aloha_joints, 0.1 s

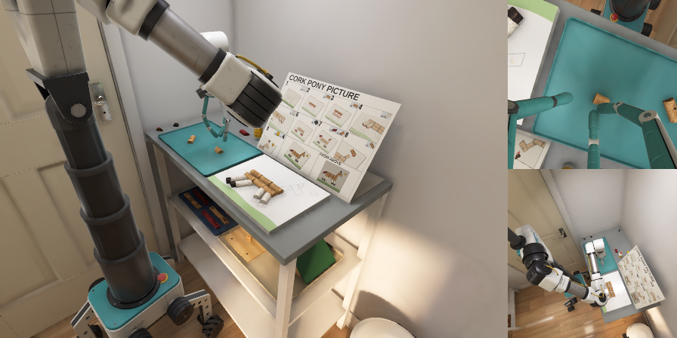R joints 38 37 -69 125 50 -100 3, 403 -95 85, -1 0 -100, 28 96 0, 25, tips 0 -38 200, 8 10 203, -4 5 200. Torso joints 545. Base. Camera -180 -805 532, 61 57 -55, 68 -73 0
[0.667, 0.654, -1.208, 2.182, 0.865, -1.750, 0.047, 0.14, 0.000, -0.038, 0.200, 0.008, 0.010, 0.203, -0.004, 0.005, 0.200, 0.545, 0.000, 0.000, 0.000]

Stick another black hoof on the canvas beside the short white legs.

[0.807, 0.583, -1.310, 2.057, 0.927, -1.680, -0.490, 0.14, 0.000, -0.038, 0.200, 0.007, 0.010, 0.203, -0.004, 0.005, 0.200, 0.545, 0.000, 0.000, 0.000]
